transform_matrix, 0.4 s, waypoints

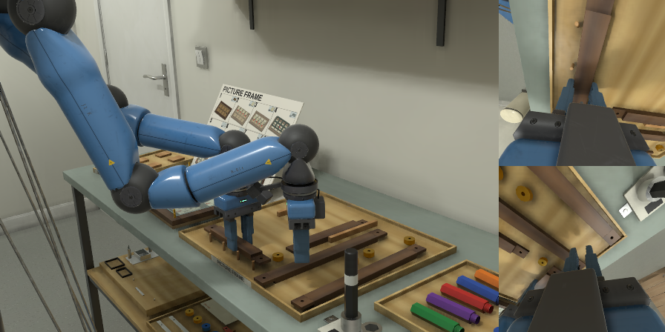R 435 -473 935, 0 0 -100, -57 -82 0, 17. L 423 -263 886, 0 0 -100, 100 0 0, 30. Base. Camera -209 -1311 1470, 51 80 -31, 83 -55 -5
right matrix: 0.825 -0.565 -0.003 0.435 -0.565 -0.825 0.000 -0.473 -0.002 0.002 -1.000 0.935; gripper: 0.017
left matrix: 0.002 1.000 -0.003 0.423 1.000 -0.002 0.000 -0.263 0.000 -0.003 -1.000 0.886; gripper: 0.030
base: 0.000 0.000 0.000

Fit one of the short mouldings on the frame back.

right matrix: 0.825 -0.565 -0.003 0.435 -0.565 -0.825 -0.001 -0.472 -0.002 0.002 -1.000 0.935
left matrix: 0.080 0.997 -0.004 0.425 0.997 -0.080 0.000 -0.232 0.000 -0.004 -1.000 0.937; gripper: 0.000
